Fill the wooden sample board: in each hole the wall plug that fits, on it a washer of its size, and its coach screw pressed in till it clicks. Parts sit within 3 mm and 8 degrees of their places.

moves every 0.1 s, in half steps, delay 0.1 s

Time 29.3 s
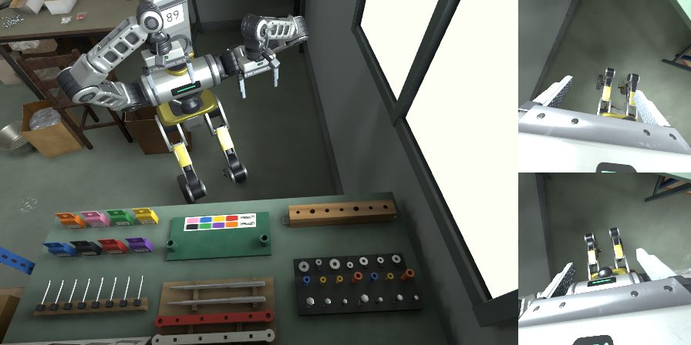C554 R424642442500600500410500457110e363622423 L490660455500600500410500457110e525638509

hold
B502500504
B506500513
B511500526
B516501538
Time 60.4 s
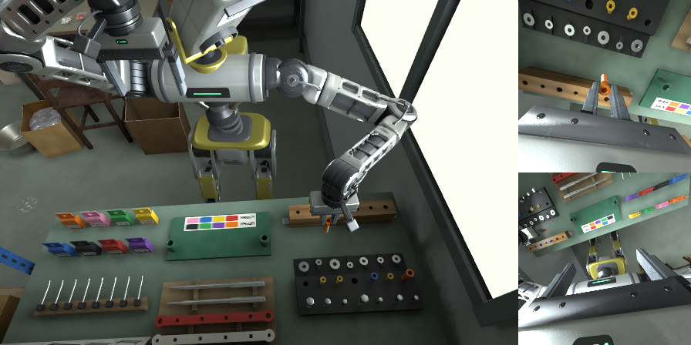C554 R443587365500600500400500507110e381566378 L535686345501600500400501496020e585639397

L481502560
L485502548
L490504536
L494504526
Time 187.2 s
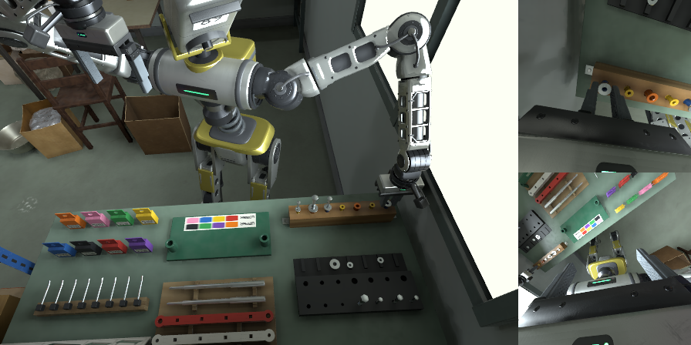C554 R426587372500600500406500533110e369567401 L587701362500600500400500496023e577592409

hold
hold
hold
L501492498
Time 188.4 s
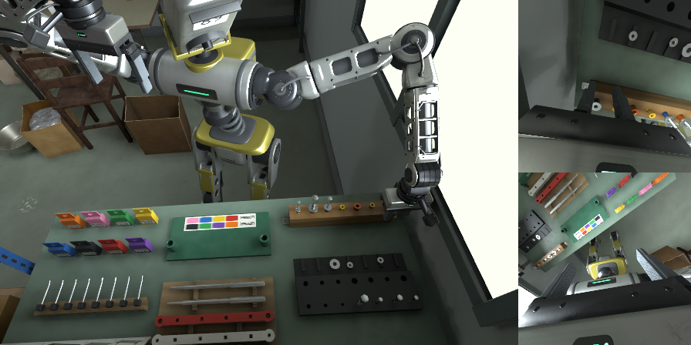C554 R426587372500600500406500533110e369567401 L585697344500600500400500496031e579596400

L467502438
L465506437
L468516441
L481534451
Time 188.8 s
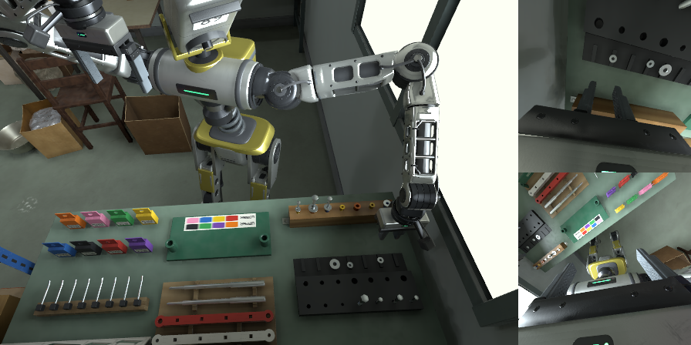C554 R426587372500600500406500533110e369567401 L577699331500600500400500496031e581603391

L492552465
L498552477
L501544483
L501530487
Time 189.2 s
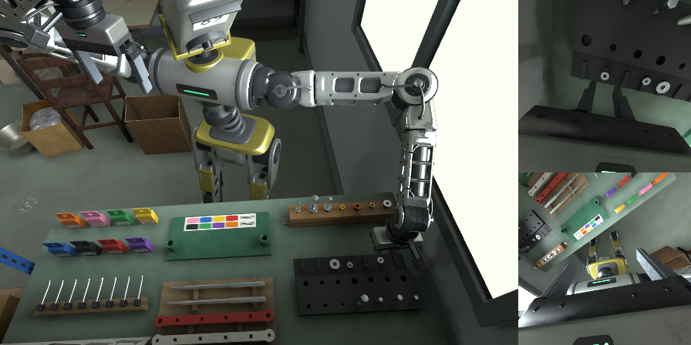C554 R426587372500600500406500533110e369567401 L576709325500600500400500496031e580612383

L501518494
L499508497
L500502500
hold
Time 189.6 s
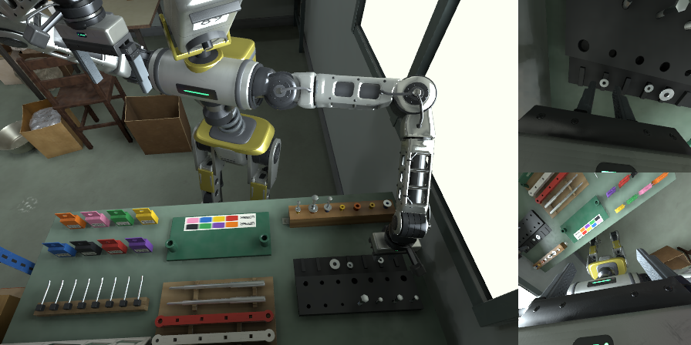C554 R426587372500600500406500533110e369567401 L576712324500600500400500496031e580613381

hold
L500506500
L500512500
L502522501
L502528501
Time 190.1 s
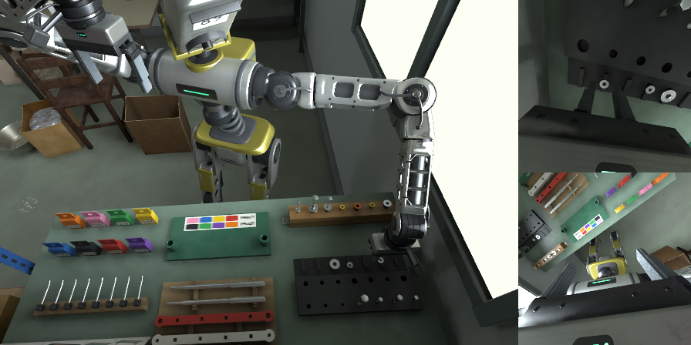C554 R426587372500600500406500533110e369567401 L577714324500600500400500496031e580614381

L500522500
L500512500
hold
hold
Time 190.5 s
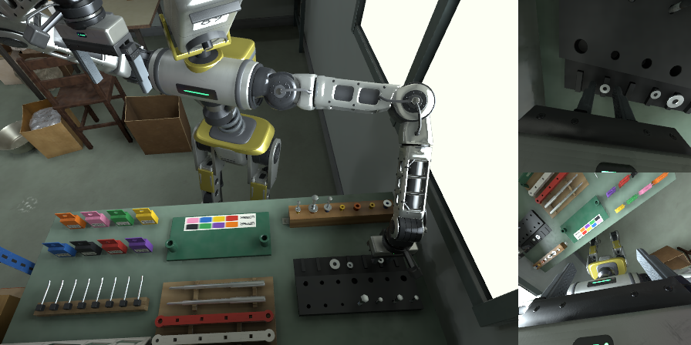C554 R426587372500600500406500533110e369567401 L577718324500600500400500496031e580616379

L500500500500498500469
hold
hold
hold
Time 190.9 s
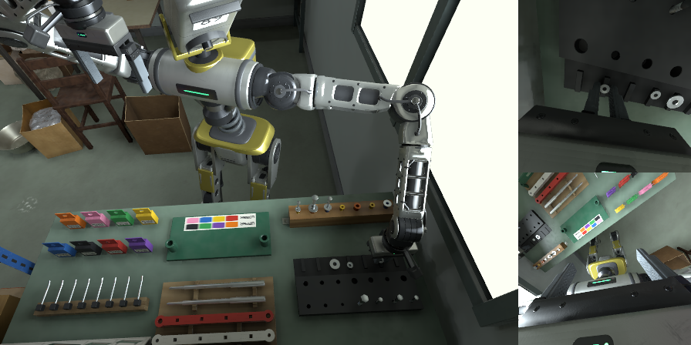C554 R426587372500600500406500533110e369567401 L577718324500600500400500495017e580616379

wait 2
L498494499
L498484499
L499472502
L500462504
L501450512
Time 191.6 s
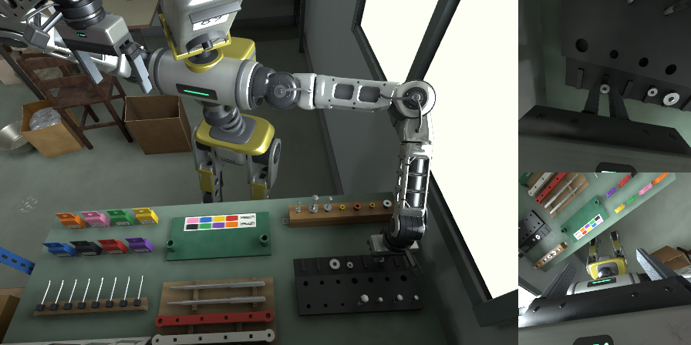C554 R426587372500600500406500533110e369567401 L576714324500600500400500495017e580614380

L501444521
L498442537
L498446552
L498458565e497452558
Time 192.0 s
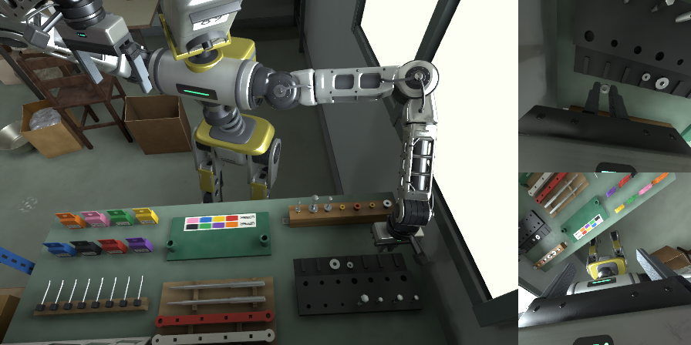C554 R426587372500600500406500533110e369567401 L576701330500600500400500495017e580602391

L499474574
L499490577
L499500579
L499506572
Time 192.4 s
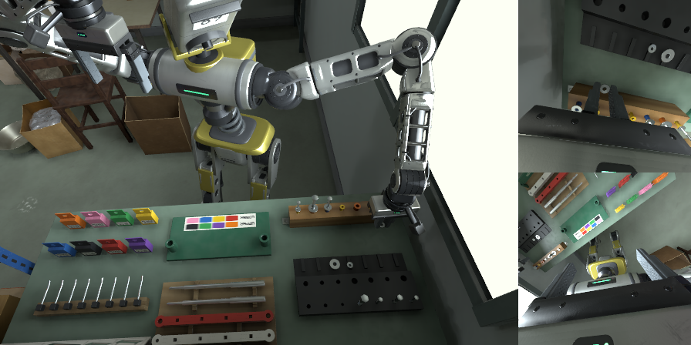C554 R426587372500600500406500533110e369567401 L576696344500600500400500495017e579595400

L500510562
L497512549500502500500
L498510539
L500506524
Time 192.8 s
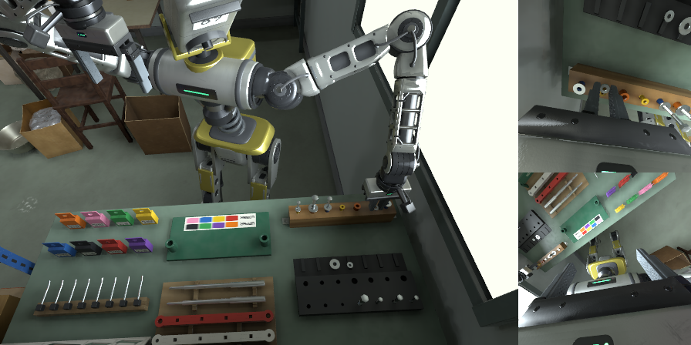C554 R426587372500600500406500533110e369567401 L575698359500600500400500496017e576589407

L500504513
L501502507
hold
hold
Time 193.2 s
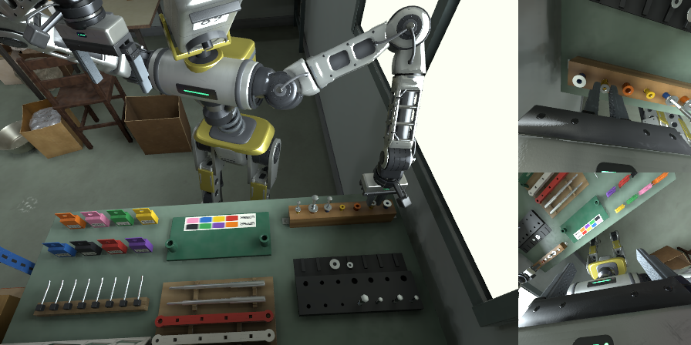C554 R426587372500600500406500533110e369567401 L576699362500600500400500496017e576588408

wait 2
L500502500
L500504500
L500504500
L500504500
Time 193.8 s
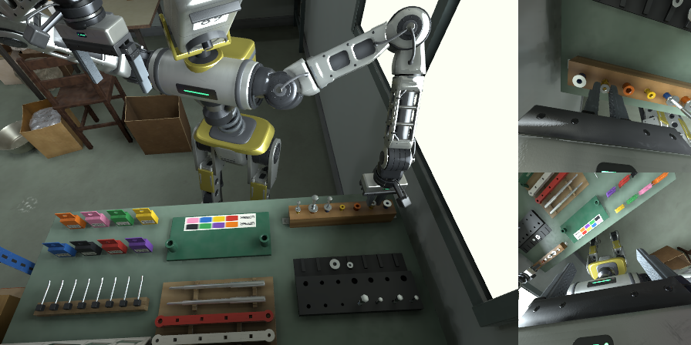C554 R426587372500600500406500533110e369567401 L576700362500600500400500496017e576588408

L500504500
L500504500
L500504500
L498504499
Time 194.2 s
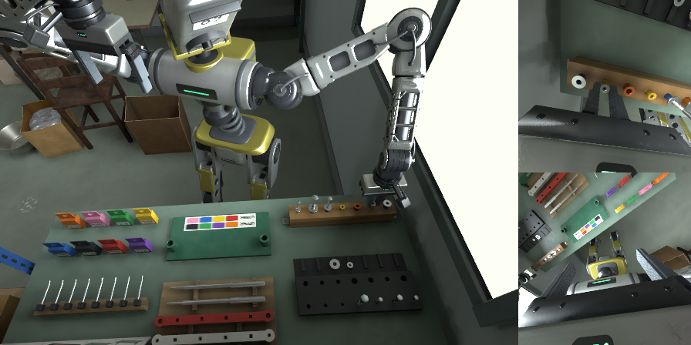C554 R426587372500600500406500533110e369567401 L576700362500600500400500496017e576589407

L498506499
L500506500
L500500500
hold
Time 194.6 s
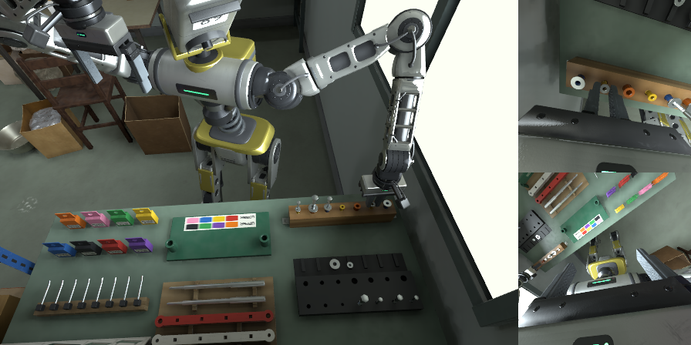C554 R426587372500600500406500533110e369566401 L575701362500600500400500496017e576589407

hold
hold
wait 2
L500500500500500500515
L502500501500500500509
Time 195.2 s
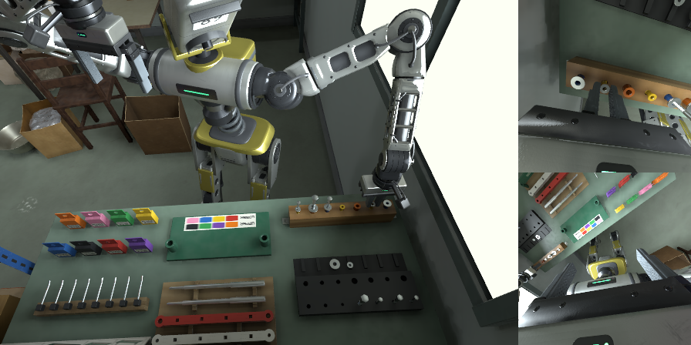C554 R426587372500600500406500533110e369567401 L575701362500600500400500496017e576589407

hold
hold
hold
L499492497
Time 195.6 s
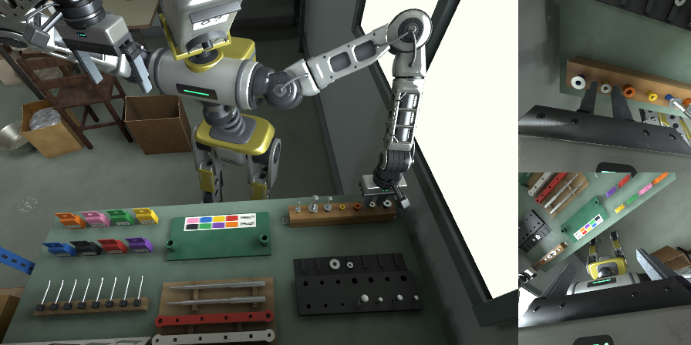C554 R426587372500600500406500533110e369567401 L576701362500600500400500496026e576589407

L500484496
L500482485
L500482467
L498488448
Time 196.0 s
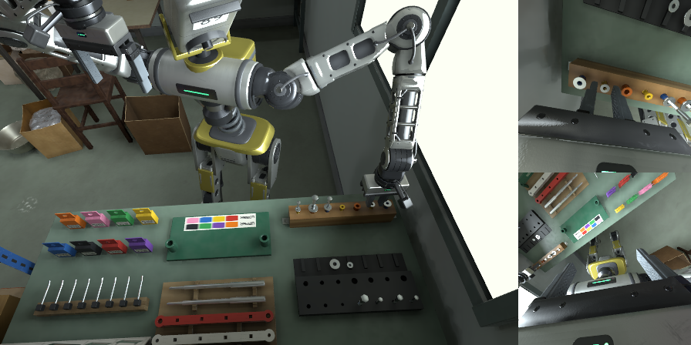C554 R426587372500600500406500533110e369567401 L576697358500600500400500496026e576589407

L492496437
L478500439
L459502446500500500515
L447502453
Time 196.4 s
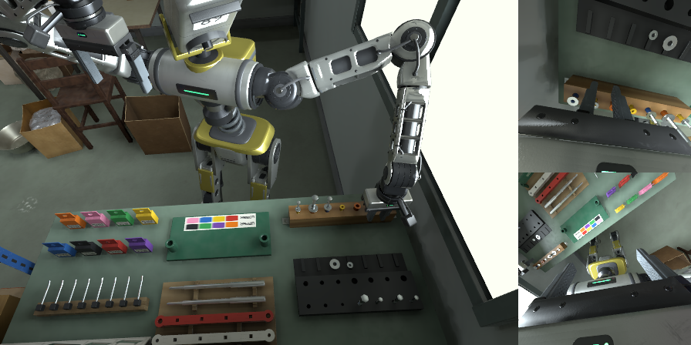C554 R426587372500600500406500533110e369567401 L572697347500600500400500496026e578593401

L440500459
L439500461
L439500461
L438500462
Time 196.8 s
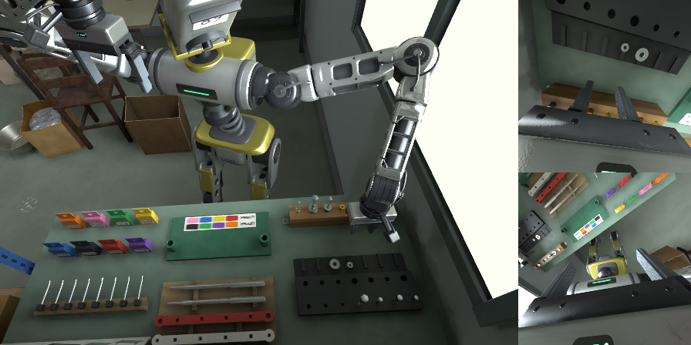C554 R426587372500600500406500533110e369567401 L559697337500600500400500496041e579598393

L438502462500500500500
L442508460
L448518460
L465538466
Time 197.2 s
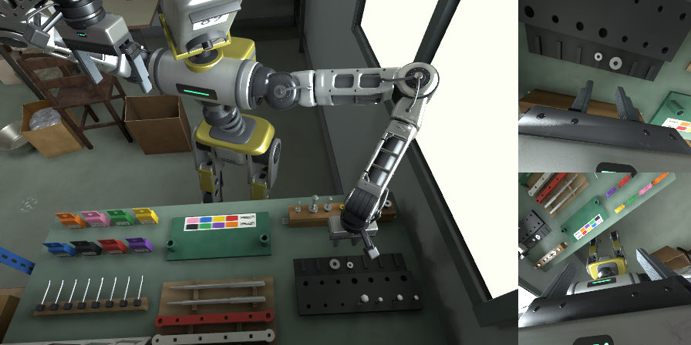C554 R426587372500600500406500533110e369567401 L546698329500600500400500496041e580608384

L485554471
L497554479
L500544485
L500530491
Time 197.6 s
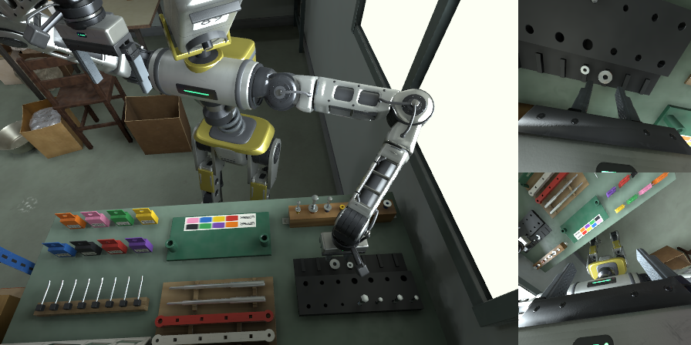C554 R426587372500600500406500533110e369567401 L543709323500600500400500496041e579618376

L501518494
hold
hold
L500500500
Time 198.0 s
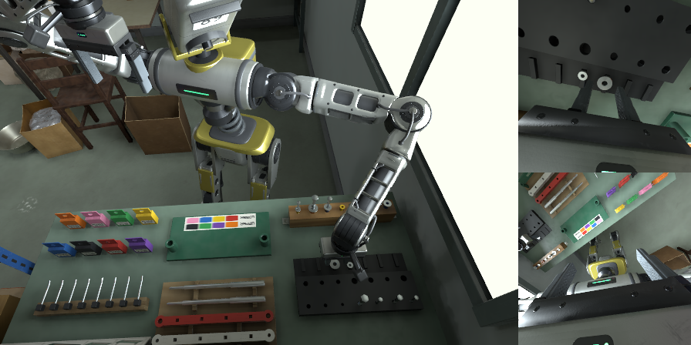C554 R426587372500600500406500533110e369567401 L543712322500600500400500496041e578621374

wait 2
L500504500
L500510500
L500518500
L500524500
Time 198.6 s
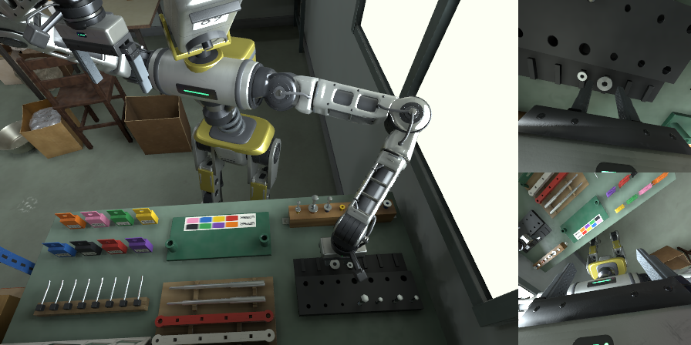C554 R426587372500600500406500533110e369567401 L543713322500600500400500496041e578622374

L499520502
L500512500
L500506500
hold
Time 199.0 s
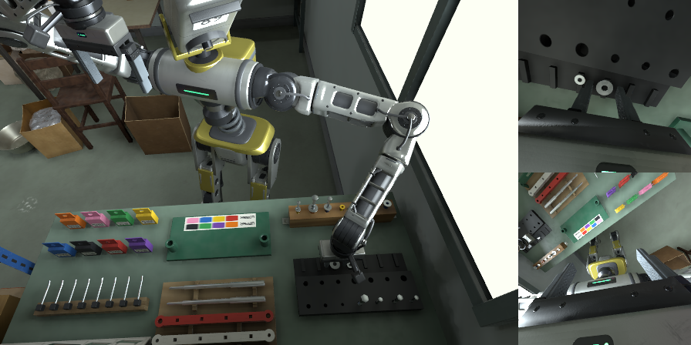C554 R426587372500600500406500533110e369567401 L543717322500600500400500496041e577624373

hold
L500500500500500500460
hold
hold
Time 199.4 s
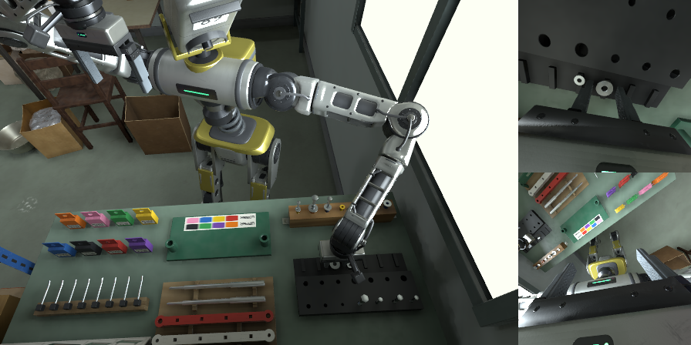C554 R426587372500600500406500533110e369567401 L543718322500600500400500496040e577624372

hold
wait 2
L500492500
L500484500
L500474500
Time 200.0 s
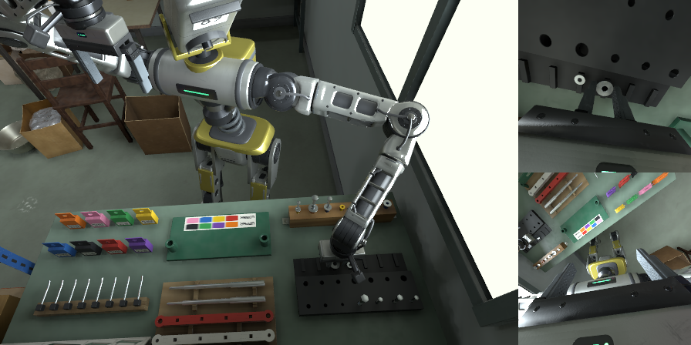C554 R426587372500600500406500533110e369567401 L543716322500600500400500496029e577624373

L502466501
L499456506
L500446515
L499444530
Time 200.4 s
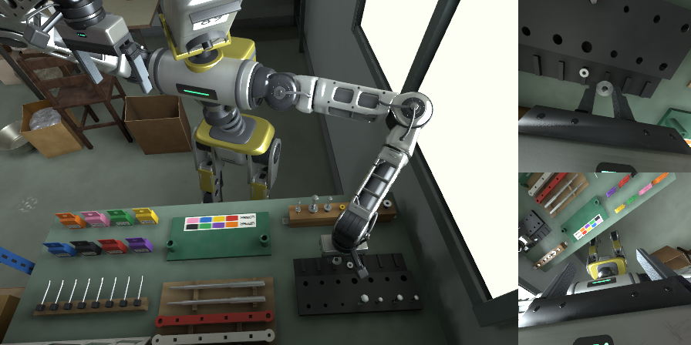C554 R426587372500600500406500533110e369567401 L543706323500600500400500496029e579617376

L501448545
L511458552e509448548
L526470554
L543482549
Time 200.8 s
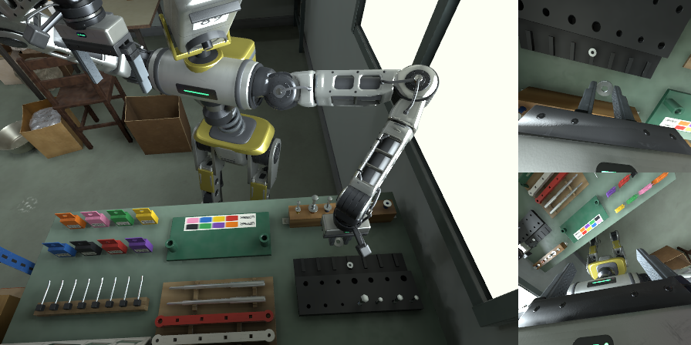C554 R426587372500600500406500533110e369567401 L544698333500600500400500496029e580609383

L553494547
L557498544
L558500542
L553504547503498499500
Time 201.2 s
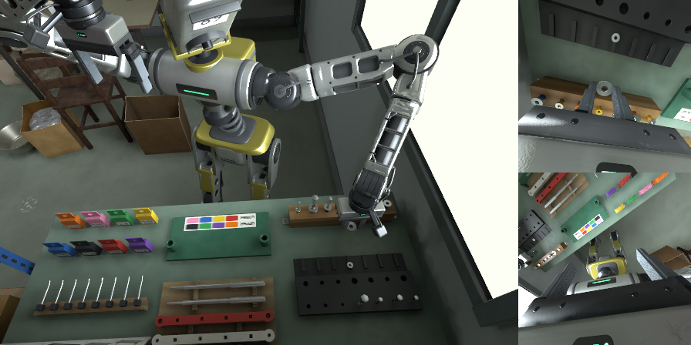C554 R426587372500600500406500533110e369567401 L556696343500600500400500496029e579597394

L546506552
L530508554500500500500
L513510552
L504510544
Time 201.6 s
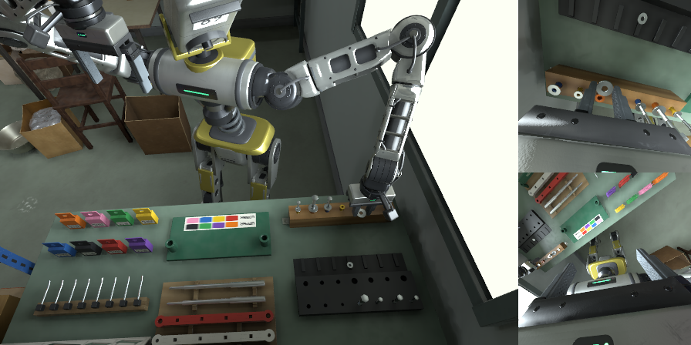C554 R426587372500600500406500533110e369567401 L564698356500600500400500495029e577589402

L499508535
L498504523
L500502513
L499502506
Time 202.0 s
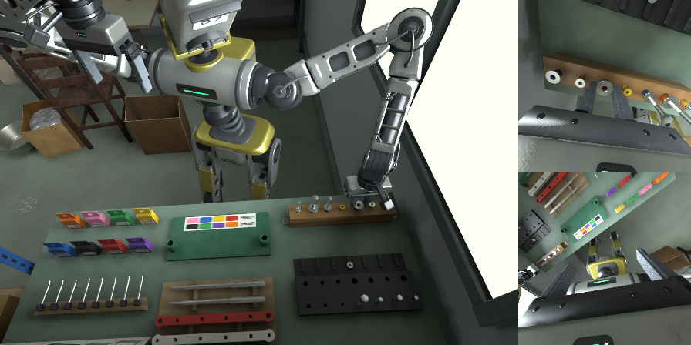C554 R426587372500600500406500533110e369567401 L564699361500600500400500495029e576587404

hold
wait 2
L499502502
L499504502
L497506501
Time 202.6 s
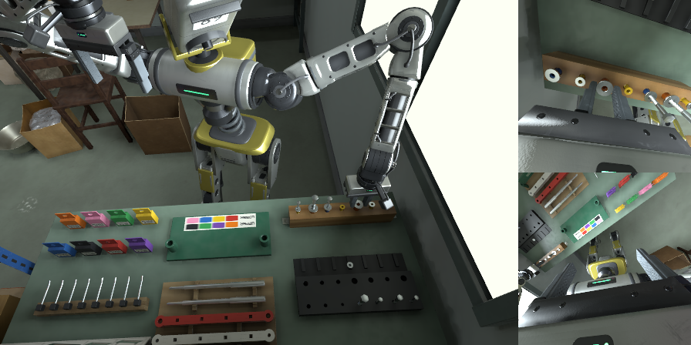C554 R426587372500600500406500533110e369566401 L564699362500600501400500495029e576587404

L497506501
hold
L500502500
hold
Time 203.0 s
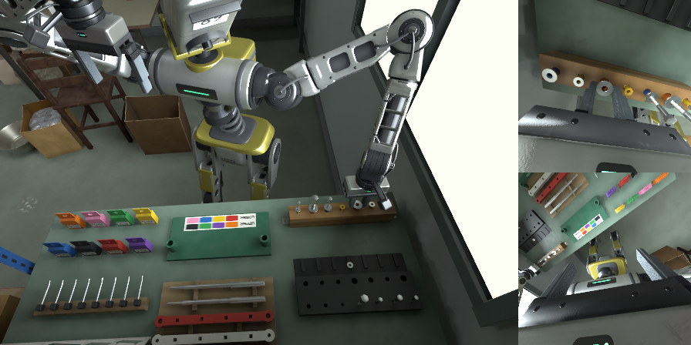C554 R426587372500600500406500533110e369566401 L564700362500600501400500495029e576588403

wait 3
L501502498
hold
L503504499
hold
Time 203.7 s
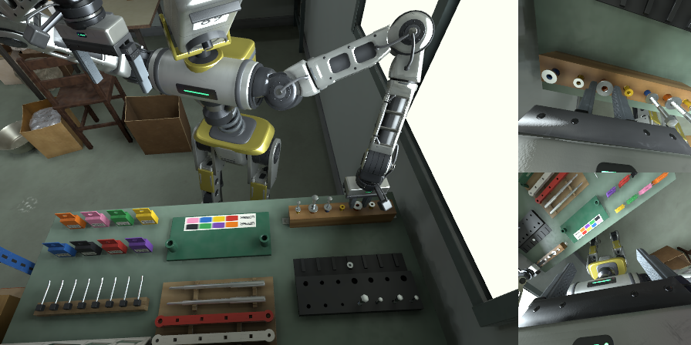C554 R426587372500600500406500533110e369566401 L564701362500600501400500495029e576588403

L500502500
L500500500
hold
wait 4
L500500500500500500514
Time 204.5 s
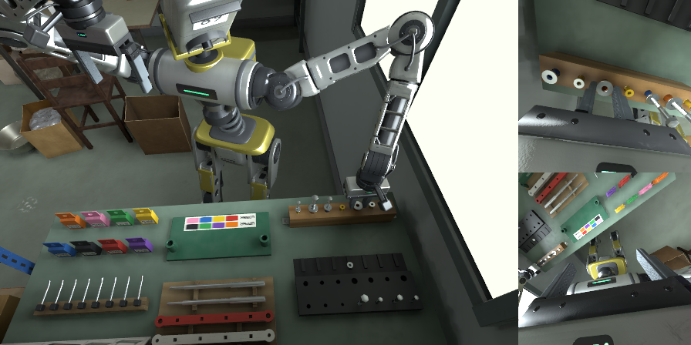C554 R426587372500600500406500533110e369567401 L564701362500600501400500495029e576588403

L500500500500500500508
hold
hold
hold
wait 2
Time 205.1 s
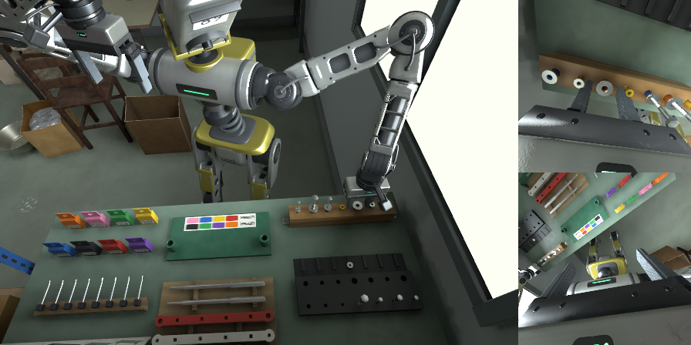C554 R426587372500600500406500533110e369566401 L564701362500600501400500495043e576588403

hold
L500496500
L498486499
L499480488
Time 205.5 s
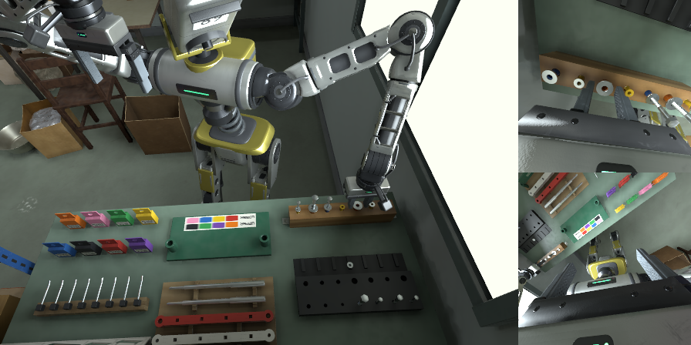C554 R426587372500600500406500533110e369566401 L564701362500600501400500495037e576588403

L501480474
L501484454
L498492437
L491500430
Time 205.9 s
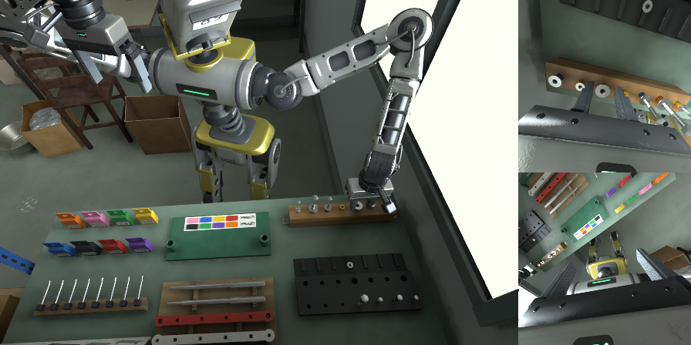C554 R426587372500600500406500533110e369566401 L564696354500600501400500495037e577590401

L483500428
L475500431500500500492
L468500432
L467506434
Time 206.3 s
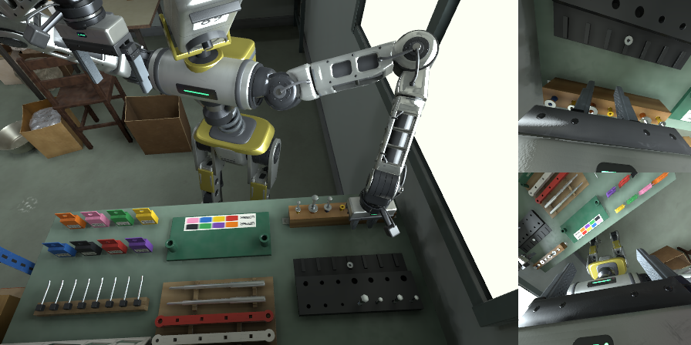C554 R426587372500600500406500533110e369566401 L561696340500600501400500495029e579596393

L469512435
L476528443
L487548457
L496554471
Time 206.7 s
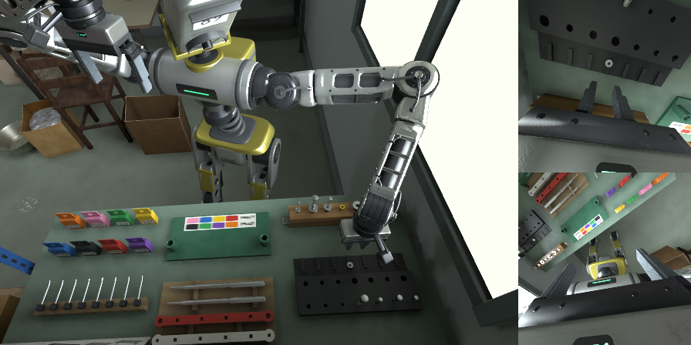C554 R426587372500600500406500533110e369566401 L554701325500600501400500495029e580611380

L499548482
L500536487
L499524493
L502512496
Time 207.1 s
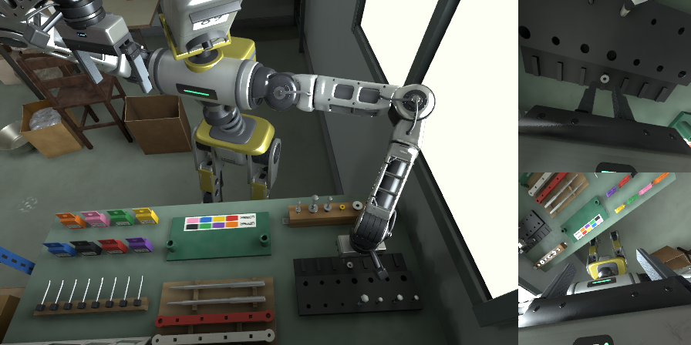C554 R426587372500600500406500533110e369566401 L554710321500600501400500495029e579617377

L501504498
hold
L500500500
hold
L500504500
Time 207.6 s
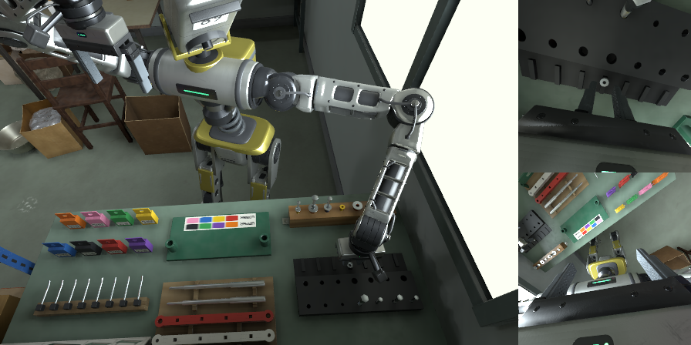C554 R426587372500600500406500533110e369567401 L554712321500600501400500495029e579618376

L500510500
L500518500
L501524498
L498524499
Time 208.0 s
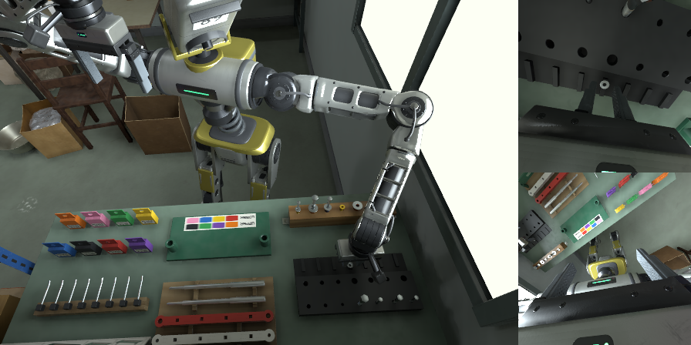C554 R426587372500600500406500533110e369566401 L554715321500600501400500495029e578620375

L500518500
L500510500
hold
hold
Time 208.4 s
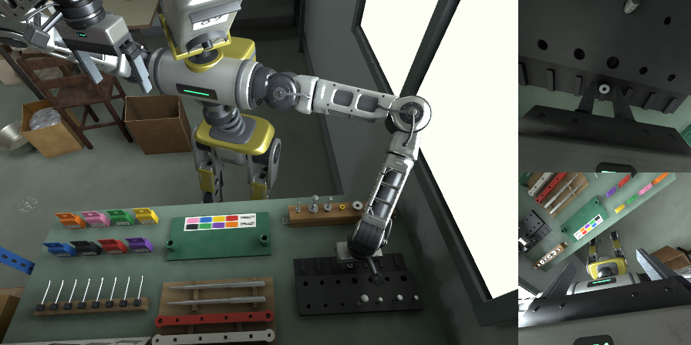C554 R426587372500600500406500533110e369566401 L554718321500600501400500495029e578621374

L500500500498500499471
hold
hold
hold
